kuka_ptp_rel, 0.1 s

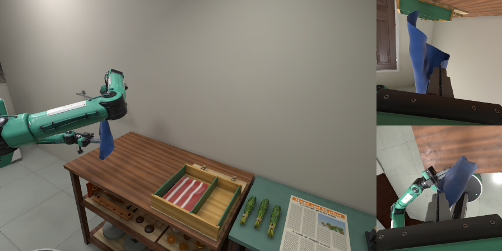R joints 104 38 -94 86 -59 84 -132, 628 -143 453, -12 38 -92, -3 -93 -38, 2. L joints 36 24 -61 93 -55 13 -84, 600 -96 222, 37 -93 0, 93 37 1, 2. Torso joints 786. Base. Camera -193 -1162 912, 80 44 -41, 50 -86 5

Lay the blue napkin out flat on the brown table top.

R: GRIP(1.1)
L: PTP_REL {A1 0.75, A2 0.56, A3 -0.91, A4 0.24, A5 -0.09, A6 -0.50, A7 0.71}
L: GRIP(0.3)
